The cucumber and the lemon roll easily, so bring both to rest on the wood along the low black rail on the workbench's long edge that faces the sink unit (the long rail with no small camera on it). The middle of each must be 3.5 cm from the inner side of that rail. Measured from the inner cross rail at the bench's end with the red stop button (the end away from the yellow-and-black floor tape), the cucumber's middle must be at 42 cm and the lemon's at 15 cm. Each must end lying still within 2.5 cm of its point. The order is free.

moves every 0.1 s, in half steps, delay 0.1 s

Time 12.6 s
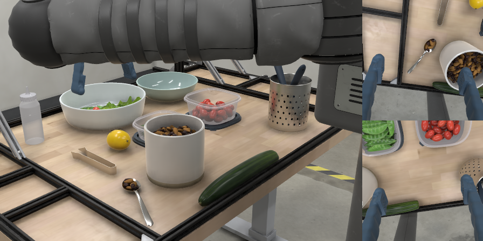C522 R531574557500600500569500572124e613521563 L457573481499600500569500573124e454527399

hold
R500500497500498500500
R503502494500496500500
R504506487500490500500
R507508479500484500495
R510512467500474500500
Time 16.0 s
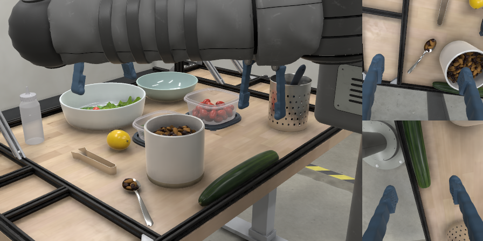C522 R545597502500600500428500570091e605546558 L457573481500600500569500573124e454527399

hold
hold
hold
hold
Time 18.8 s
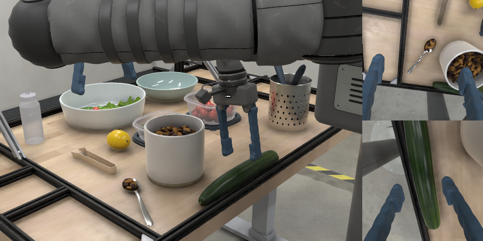C522 R532619489513598488429517568062e592565545 L457573481500600500569500573124e454527399

R500528500
R500538497e513534484
R503544497
R501544496
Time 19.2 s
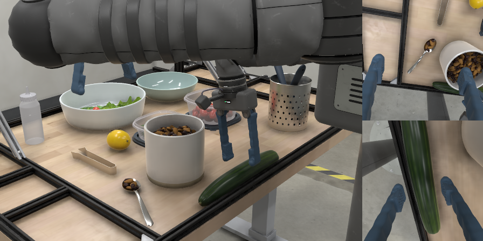C522 R532623489513598488429518568062e593568544 L457573481500600500569500573124e454527399

R503538497
R501530496
R503520497
hold
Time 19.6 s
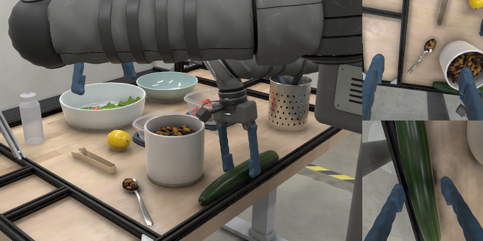C522 R533630488513598488429518568062e595573541 L457573481500600500569500573124e454527399

hold
R500502500
R500500500500500500460
R500500500500500500460
R500500500500500500460
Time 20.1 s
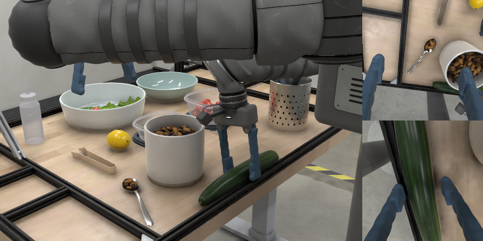C522 R533632488513598488429518568062e595574541 L457573481500600500569500573124e454527399

R500500500500500500460
R500500500500500500460
R500500500500500500490
R500500500500500500490
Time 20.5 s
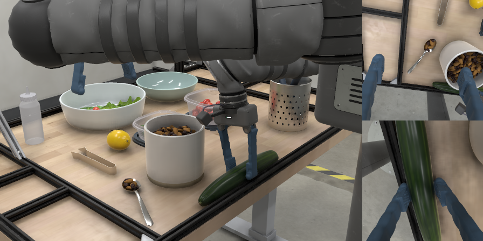C522 R533632488513598488429518568040e595574541 L457573481500600500569500573124e454527399

R500500500500500500490
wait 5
R500498503
R501494504
R502488510
R504482516
R510484527
